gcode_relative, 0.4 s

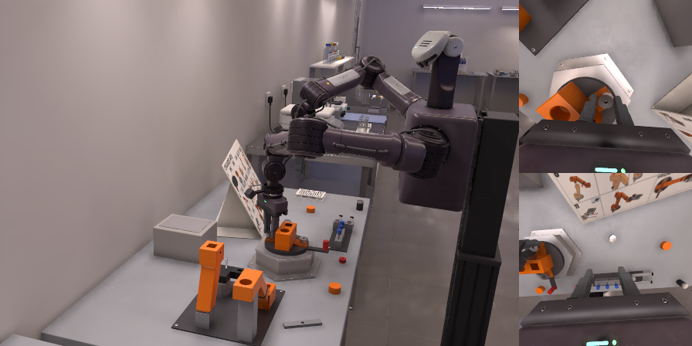R 486 -98 1042, 0 0 -100, 10 -99 0, 46. L 502 134 903, 0 0 -100, 79 -61 0, 31. Base. Camera 43 1473 1525, 34 -90 -29, -93 -36 4

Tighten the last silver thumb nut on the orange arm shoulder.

T1 G91 G1 X0.0 Y0.0 Z0.0 A0.0 B0.0 C0.0 S46.3
T2 G91 G1 X0.2 Y0.0 Z-0.1 A0.0 B0.1 C0.3 S23.1
